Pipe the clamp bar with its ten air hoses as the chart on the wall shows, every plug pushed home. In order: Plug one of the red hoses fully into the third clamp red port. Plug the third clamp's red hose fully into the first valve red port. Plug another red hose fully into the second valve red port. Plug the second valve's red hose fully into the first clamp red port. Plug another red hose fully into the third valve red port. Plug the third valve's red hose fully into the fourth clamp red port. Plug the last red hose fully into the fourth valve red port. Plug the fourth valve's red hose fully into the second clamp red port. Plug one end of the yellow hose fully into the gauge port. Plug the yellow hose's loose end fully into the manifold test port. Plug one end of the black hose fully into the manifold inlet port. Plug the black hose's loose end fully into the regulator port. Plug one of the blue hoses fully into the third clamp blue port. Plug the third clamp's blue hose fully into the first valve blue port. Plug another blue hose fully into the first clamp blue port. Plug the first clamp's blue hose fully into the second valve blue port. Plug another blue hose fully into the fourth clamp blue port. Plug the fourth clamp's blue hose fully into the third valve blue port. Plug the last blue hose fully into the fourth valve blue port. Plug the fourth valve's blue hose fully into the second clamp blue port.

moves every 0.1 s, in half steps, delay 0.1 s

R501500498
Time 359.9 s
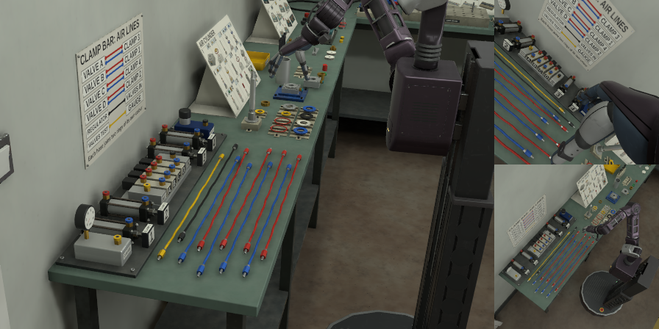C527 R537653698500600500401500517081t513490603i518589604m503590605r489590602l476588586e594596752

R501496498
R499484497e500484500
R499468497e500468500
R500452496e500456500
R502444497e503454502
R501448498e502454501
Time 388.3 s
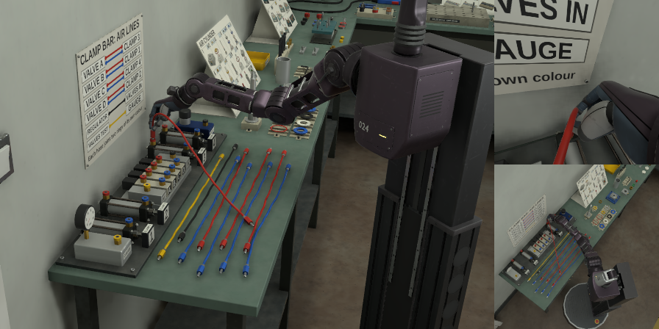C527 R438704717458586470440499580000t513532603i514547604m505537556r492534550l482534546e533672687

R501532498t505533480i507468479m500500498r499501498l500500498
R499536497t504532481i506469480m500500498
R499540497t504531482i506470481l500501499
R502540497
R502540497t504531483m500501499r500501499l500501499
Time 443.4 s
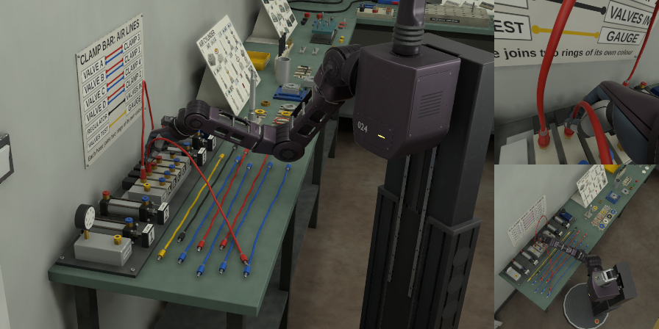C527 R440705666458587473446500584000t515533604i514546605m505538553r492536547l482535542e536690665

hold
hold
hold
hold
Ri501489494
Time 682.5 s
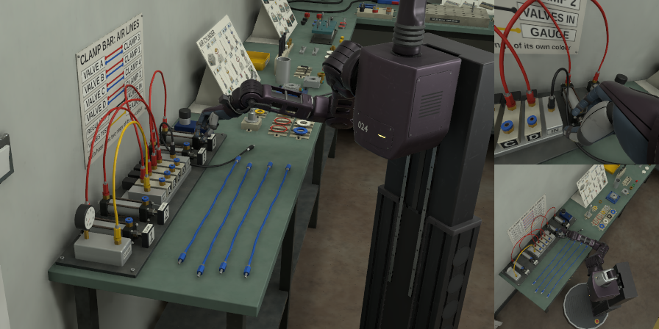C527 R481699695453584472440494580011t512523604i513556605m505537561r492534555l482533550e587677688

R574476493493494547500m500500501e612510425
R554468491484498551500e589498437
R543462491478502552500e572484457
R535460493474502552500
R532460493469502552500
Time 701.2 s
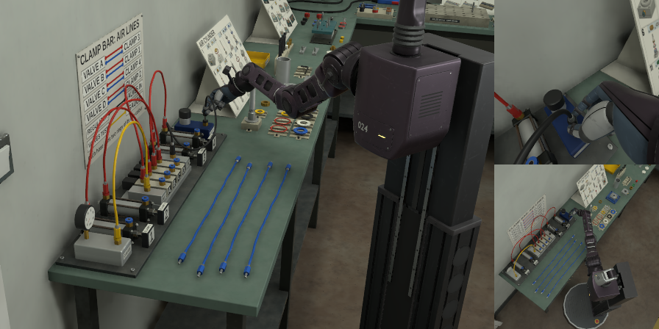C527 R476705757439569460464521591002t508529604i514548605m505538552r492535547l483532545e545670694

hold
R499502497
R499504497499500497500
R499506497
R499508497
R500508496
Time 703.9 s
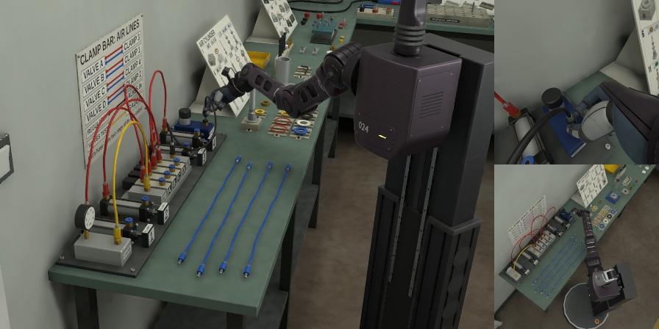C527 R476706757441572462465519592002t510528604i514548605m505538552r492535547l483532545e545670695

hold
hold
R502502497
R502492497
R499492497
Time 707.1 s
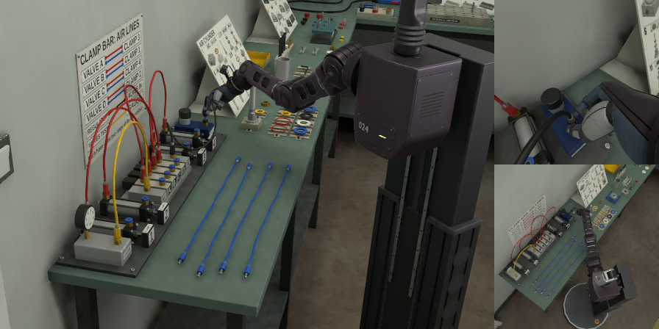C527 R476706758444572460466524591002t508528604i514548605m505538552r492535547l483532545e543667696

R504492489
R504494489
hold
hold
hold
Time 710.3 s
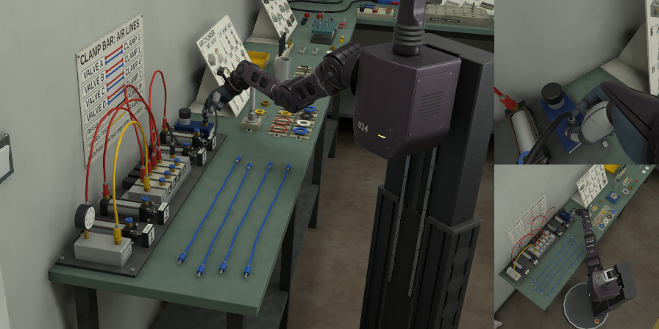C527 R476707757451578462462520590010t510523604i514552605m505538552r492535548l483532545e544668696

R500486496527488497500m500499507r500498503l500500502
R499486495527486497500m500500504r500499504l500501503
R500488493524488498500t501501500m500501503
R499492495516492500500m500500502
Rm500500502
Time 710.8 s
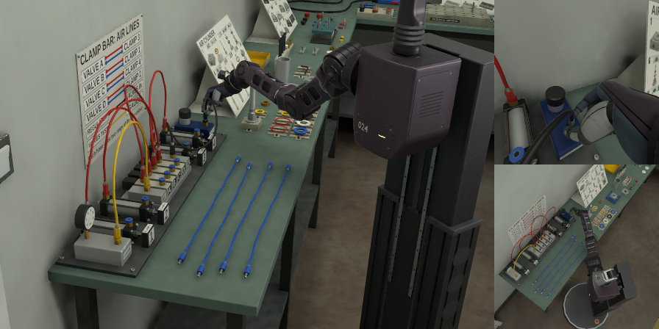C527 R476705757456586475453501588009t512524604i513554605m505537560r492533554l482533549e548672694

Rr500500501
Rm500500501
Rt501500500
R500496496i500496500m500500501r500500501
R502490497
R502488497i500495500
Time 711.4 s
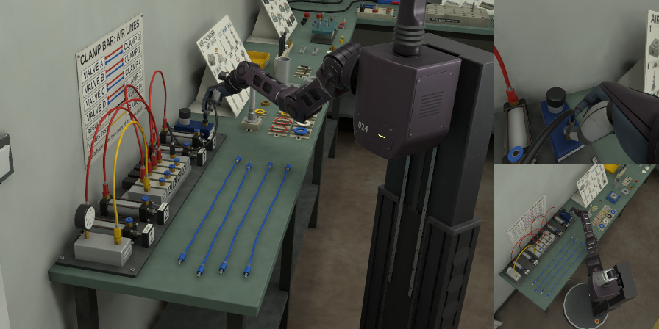C527 R476704757456586476452500588008t513524604i513551605m506537562r492533555l482533550e548672694

Rt500501500i500499500
Rt501512497i502490496m500500499r500500499
R499500497t500504500i500498500m500500501r500501500
R499502497t500503501
R501506498t500510497i501492497m499500500
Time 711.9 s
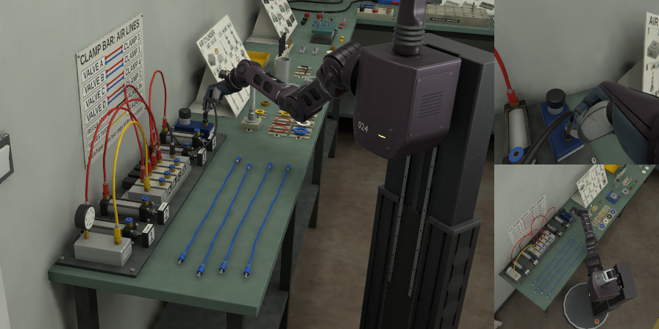C527 R476703757455586476452500588002t513528604i513547605m506537563r492534555l482533550e548672694

R501510498t503526488i505476487m500500497r500500498l500500498
R499512497t505535479i508467478
R499516497t504532482i507470481m500500497r500500498l501500498
R500522496t504531483m500500497r500500498l501501498
R502526497499500497500t503530484i506471482r500500498
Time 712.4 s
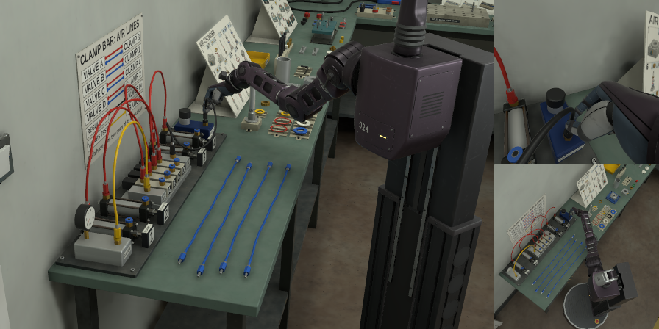C527 R476704757455586477452499588000t514531604i514546604m505537559r492534553l483533547e548672694

R501530498t503528486i506473484m500500497r500500498l500500498
R501534498t502525488i505475487r500500498l500500498
R499536497t502523489i504477488m500500497r500500498
R500534496t502522490i504478489r499500498l500500498
R500534496t501521491i504480490m500500498r499500498
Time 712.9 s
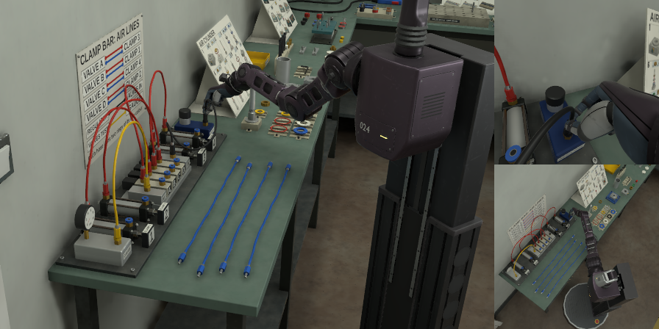C527 R476706757454586477452498588000t515530604i514545605m505537555r492534550l482534544e547672694

R500534496i503480491m500501498r500501498l500501499
Ri504480490l500501499
R500526496
R500512496
R500502496i504480490r499501499l500501500
R500492496
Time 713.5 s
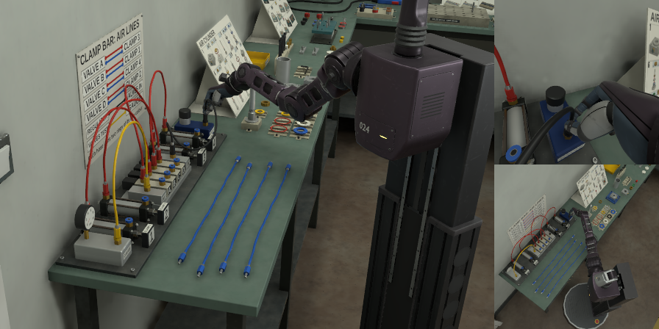C527 R476706757455586476452499588000t514530604i514545605m505538553r492535548l482535543e547672694

R500490496
R500490496i504481491
Rt502521492
Rt502520492i504482491
Rt502518493i504482492
Rt501516494i503484493
Rt501514495i502486494
R502492497t501513496i502488495
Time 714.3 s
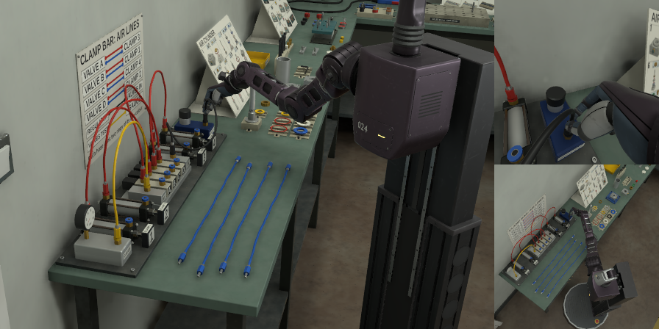C527 R476705757456586476452500588000t513530604i514546605m505538553r491536547l482535543e548672694

R502490497t501510497i502491497
R502490497t501509497i502492497
Rt501508498i501493498
Rt501506498i500494498m500500501r500500501l500499501
Ri500495499m500499502
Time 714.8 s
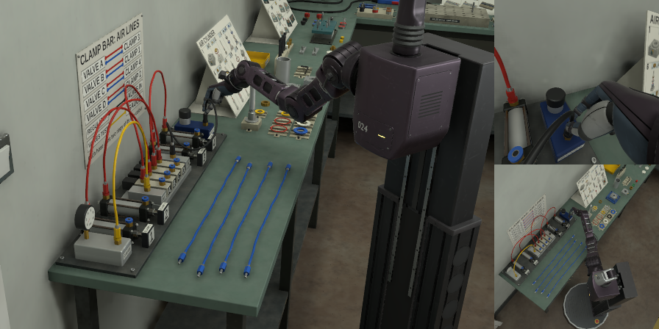C527 R476704757456586476452500588000t512530604i514546605m505538553r491536547l482535543e548672694

Rt502505499r500500501l501499502
Rt501503499i500497499m500499502r500500501l500500501
R504498498t501499500i500503500m500500504r500499504l500500501
R509494501t501495500i499508500m500500504r500500504l501499505
R518486506t501494500i499509500r500499505l501498505
R524474510502498497500m500500502r500499504
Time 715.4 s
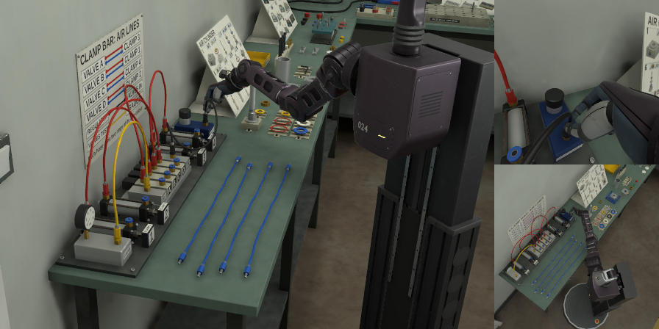C527 R478702758456586476452500588006t513526605i513552606m505537559r491535553l482533548e549672694

R527462514504498493500m500500502
R523442509514498476500l500500501
R516422500527498458500m500500502
R516430493540500449500
R521456489546504450500
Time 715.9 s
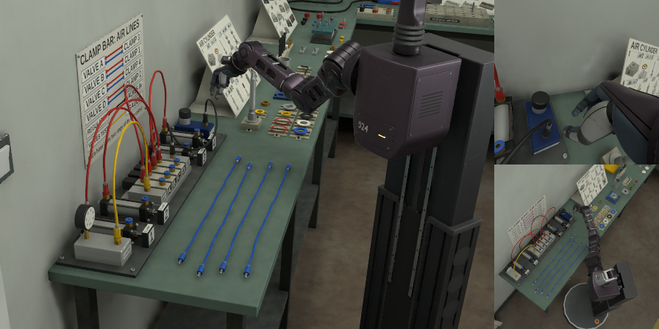C527 R484689760479597492451497587010t513523604i513555606m505537561r491534555l482533550e553666700

R530482488550504455500m500500501
R539498489551502461500
R550510483554498464500
R556518475553496466500
R564526463552490468500
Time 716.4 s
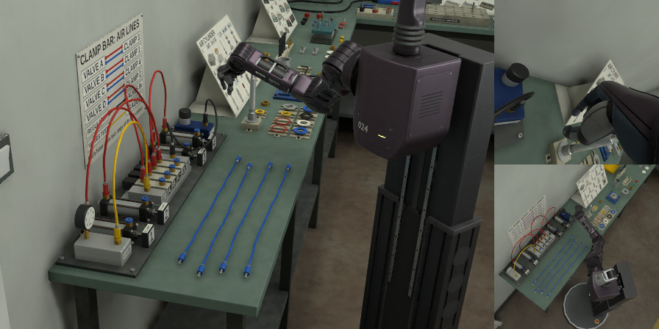C527 R496688759512592536447475581011t513523604i513555606m505537562r491534555l482533550e564669699

R568532452547484468500
R572538438540478468500e593532460
R574542426535476469500e593540441
R575546412527474470500e594548421
R571546405517474471500e591534421
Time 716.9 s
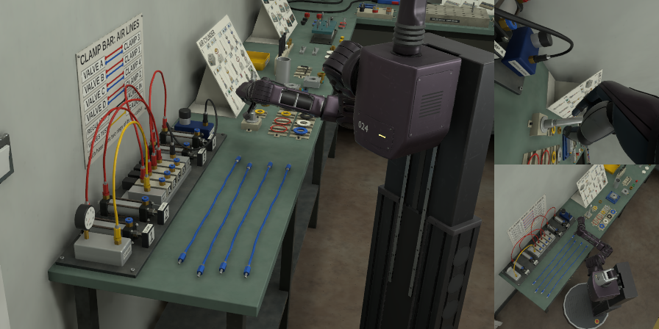C527 R514697744524569569426467559011t513523604i513555606m505537562r491534555l482533550e588679686

R570548398507476472500e591514433
R568548398499478474500e586494446
R566552400493480473500e578486451
R565554399487480471500e570476460
R560556407483484474500e559464484
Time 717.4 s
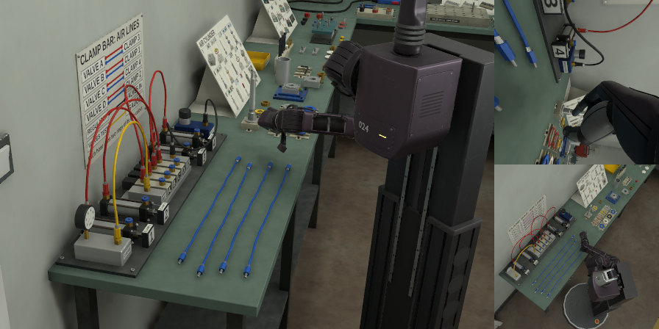C527 R532709719525563574410486542011t513523604i513555606m505537562r491534555l482533550e609678672

R554556421483488478500e543462502
R541556443485492482500e523470512
R524552463489496487500e508488507
R510536483e499498502
R502518492
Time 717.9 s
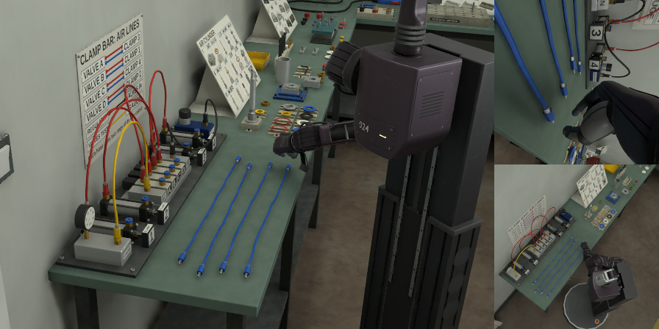C527 R541721706528567569407502536011t513523604i513555606m505537562r491534555l482533550e615672672

hold
hold
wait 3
R498502499
R498504499
hold
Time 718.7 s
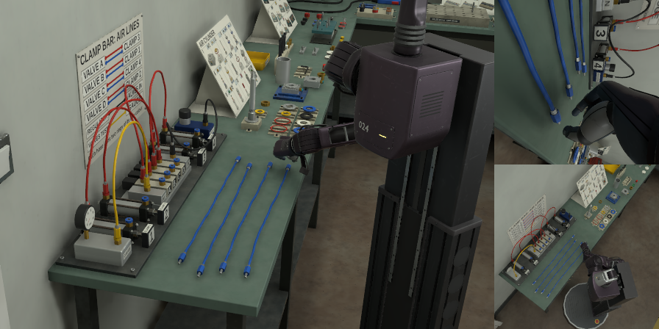C527 R541722706529567569407502537011t513523604i513555606m505537562r491534555l482533550e614673672

hold
hold
R499512497500502500500
R497524498500504500500
R497530498500504500500e488514497
R498526496500504500500e490508506
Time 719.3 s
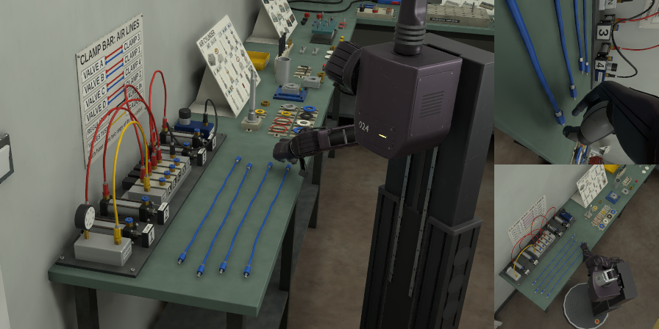C527 R540726706530567568408502538011t513523604i513555606m505537562r491534555l482533550e613675671

R499520497e491504507
R499512497
R499506497
hold
hold
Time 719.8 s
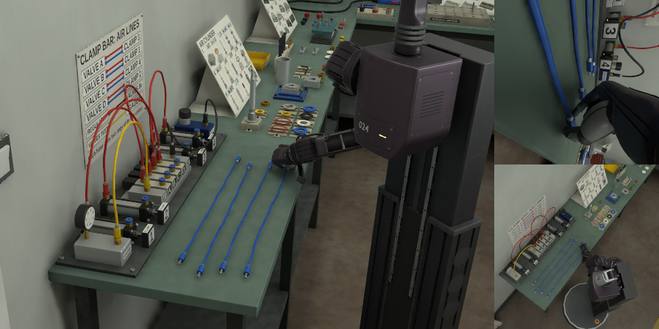C527 R540729706530567568408502539011t513523604i512555606m506537562r491534555l482533550e612676671

Rt500505500i501494500
R502504497
R502504497t500505500i501493500
Rt500505500i501491499
Rt500501500i501492499
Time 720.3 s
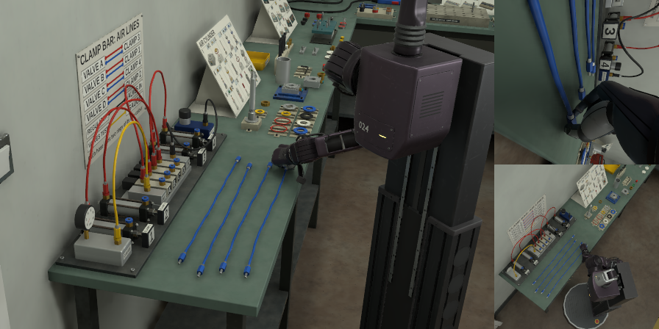C527 R540729706530567568408501539005t513527605i512553607m505537562r491534555l482533550e612676671

Rt502515494i504480492m500500499r500500499l500500499
Rt504529485i507467482m500500497r500500497l501500498
Rt506538476i510459471
Rt505536478i509461473m500500497l501500498
Rm500500497r500500498l501500498
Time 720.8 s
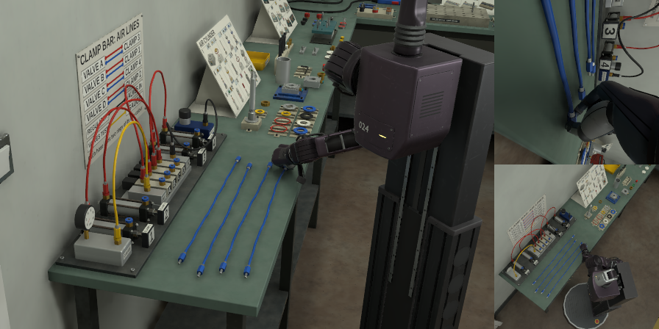C527 R540729706530567568408501539000t514531603i513551606m506537559r491534553l483533548e612676671

Rt504534479r500500498
Rm500500497r500500498l500500498
R502502497
R502496497m500500498r500500498l500500498
R501486498i509460472m500500498r500500498
R501474498t504531482i509462475m500500498r500501498l500501498
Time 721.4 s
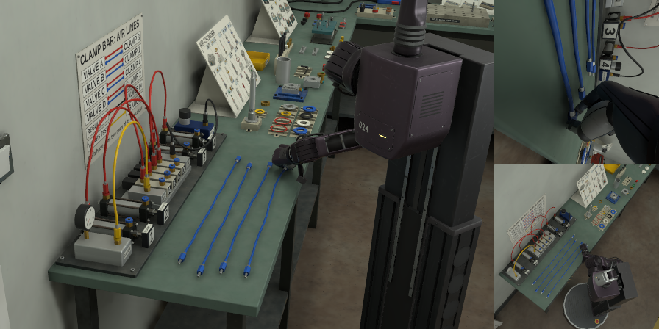C527 R540729706530567568408502539000t514532603i513551606m506537555r492534550l482533545e612675672

R499472497t502524488i507468483m500500498r500501498
Rt500517493i504475489m500500498r500501498
Rt499515494i504478490m500501498l500501499
Ri504478491r500501499
Rt500518493i503479491
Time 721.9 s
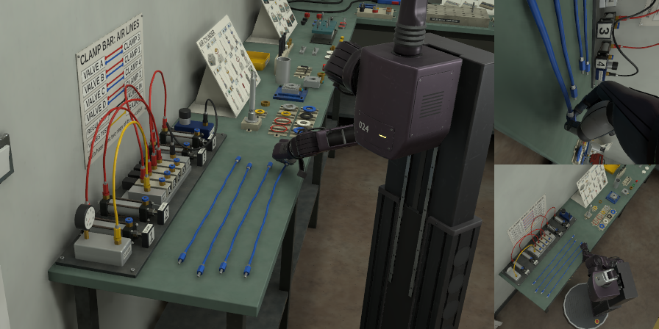C527 R540725706531567568408502539002t514529604i514550606m506538552r492535547l482534543e613674672

hold
hold
Rm500500501r500501500l502498503
hold
hold
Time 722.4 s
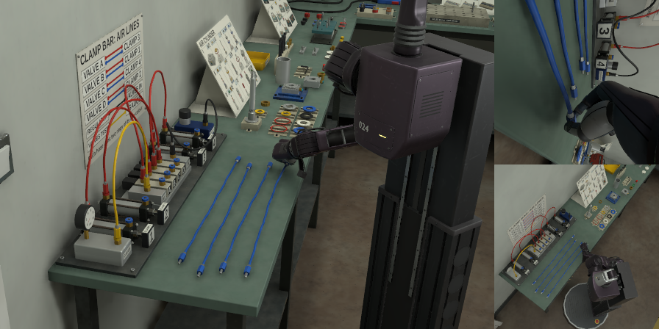C527 R540725706531567568408502539002t514529604i513549606m506538553r492536547l483533545e613674672

hold
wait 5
R488482500496502507500
R473464503488506516500
R448450506480508525500
R425444509475510534500
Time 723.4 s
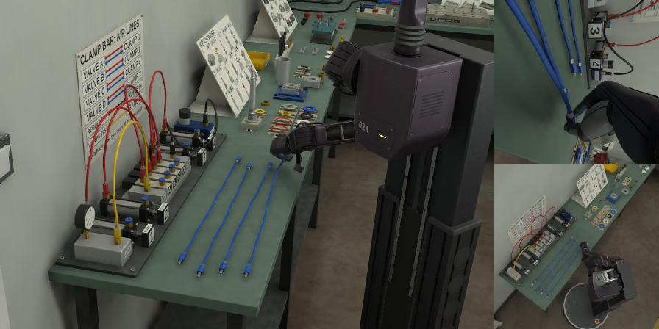C527 R535719706526575561410496542002t514529604i513549606m506538553r492536547l483532545e611674675

R414438512473510537500e455508536
R414436512473508537500e451504539
R416434513471506536500
R420434513470506535500
R422432514467508536500
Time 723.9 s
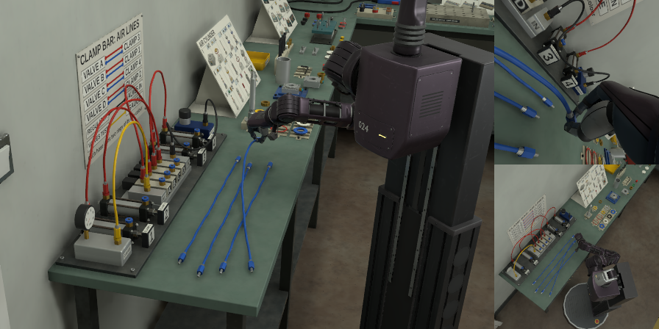C527 R513704709503592538417481552003t514529604i513549606m506538553r492536547l483532545e599675684

R424436515465508535500
R426440514463508534500
R428444515462508533500
R428454515457510533500
R431468515456510532500
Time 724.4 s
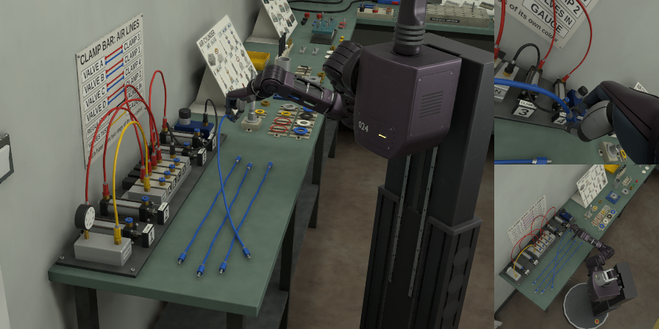C527 R493690713476597507428478565003t514529604i513549606m506538553r492536547l483532545e584677690

R432484516453512532500
R435500515452514530500
R437522512451516527500
R438540507453516524500e449526479
R444552504457516521500
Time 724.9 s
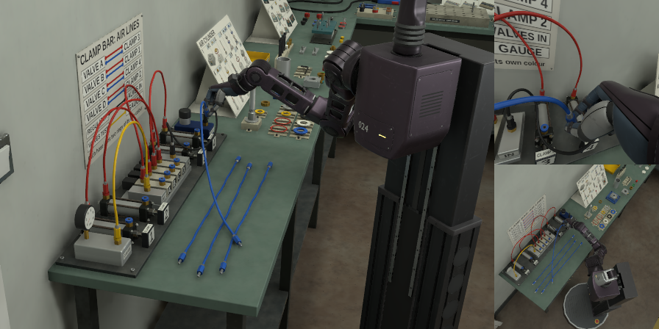C527 R476691716452583472441493580003t513529604i513549606m506538553r492536547l483532545e570682687

R450556503464514518500
R459550499474510512500
R469540493486506508500
R482522494493504503500
hold
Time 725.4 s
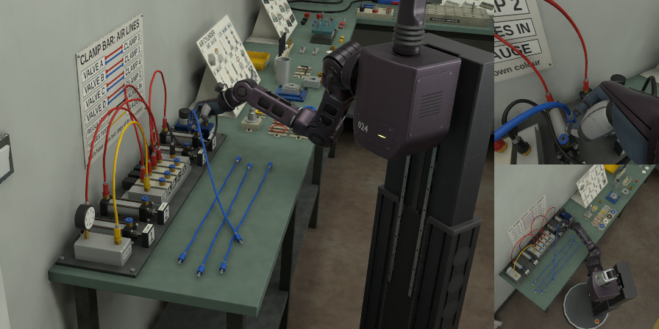C527 R466702716441570460447505585003t512529604i513549606m506538553r492536547l483532545e562687682

hold
hold
hold
hold
R502500497
hold
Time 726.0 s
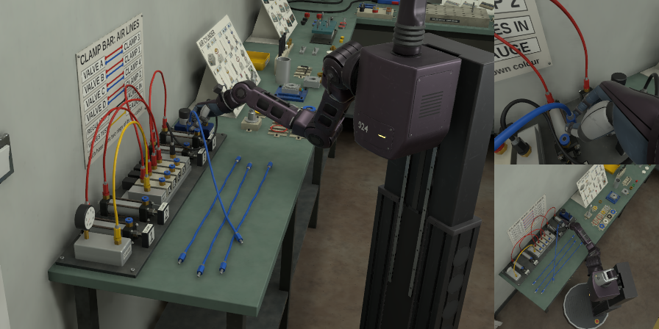C527 R466702716441570460448505585003t512529604i513549606m506538553r492536547l483532545e562687682

R502498497
hold
hold
hold
hold
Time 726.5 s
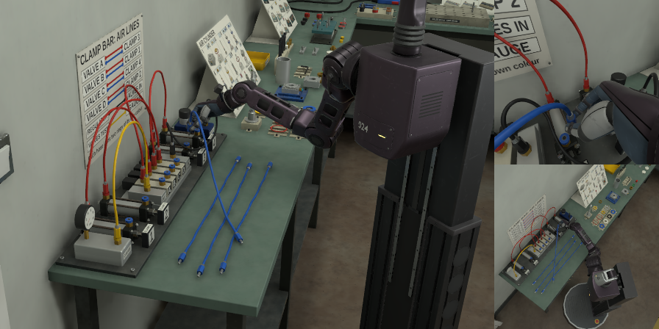C527 R466702716441570460448505585003t512529604i513549606m506538553r492536547l483532545e562687681

hold
hold
hold
hold
hold
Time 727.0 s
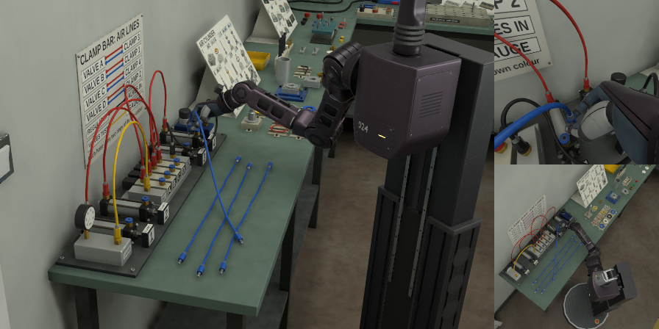C527 R466702716441570460448505585003t512529604i513549606m506538553r492536547l483532545e562687681

hold
hold
hold
hold
hold
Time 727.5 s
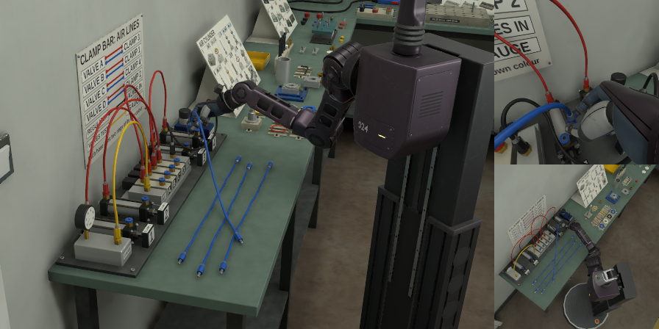C527 R466702716441570460448505585003t512529604i513549606m506538553r492536547l483532545e562687681

hold
R491510483493500491500
R484518472490500482500
R486518473489500484500
R491512483493500491500
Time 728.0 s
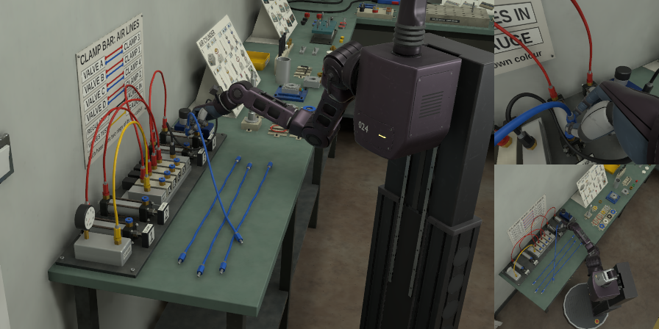C527 R464705712447572456448514585003t512529604i513549606m506538553r492536547l483532545e559686682

R498508492
R500506496
R501510498
R501512498
hold
